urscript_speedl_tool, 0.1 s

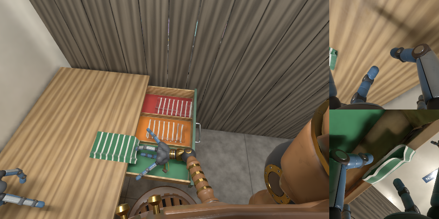R -139 941 310, -97 20 14, -19 -98 3, 70, tips 0 -45 179, 146 0 157, 0 45 179, -146 0 157. L -614 742 87, 2 99 14, -37 14 -92, 44, tips 0 32 179, 146 0 157, 0 -32 179, -146 0 157. Base. Head -15 57. Camera 1739, 0 84 54, 100 0 0

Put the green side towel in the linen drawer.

speedl(in_tool([-0.001, 0.001, 0.006, 0.00, 0.00, 0.00]), a=5) # right
rq_move(163) # right
set_thumb([0.000, 0.000, 0.000]) # right
set_index([0.000, 0.000, 0.000]) # right
set_middle([0.000, 0.000, 0.000]) # right
set_ring([0.000, 0.000, 0.000]) # right
speedl(in_tool([0.000, 0.000, 0.000, 0.00, 0.00, 0.00]), a=5) # left
rq_move(198) # left
set_thumb([0.000, 0.000, 0.000]) # left
set_index([0.000, 0.000, 0.000]) # left
set_middle([0.000, 0.000, 0.000]) # left
set_ring([0.000, 0.000, 0.000]) # left
set_base([0.000, 0.000, 0.00])
set_head([0.00, 0.00])
